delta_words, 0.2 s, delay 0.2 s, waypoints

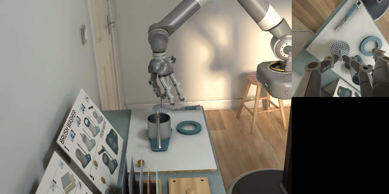R 26 705 1571, 0 100 0, 67 0 -75, 9, tips 0 -18 176, 30 101 174, 0 15 178, -30 100 174. Camera 1668, -3 42 91, 100 6 0

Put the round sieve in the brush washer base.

R left 3 up 41 near 31 cw 1 close 9t500514495i500493503m500478490r500494502
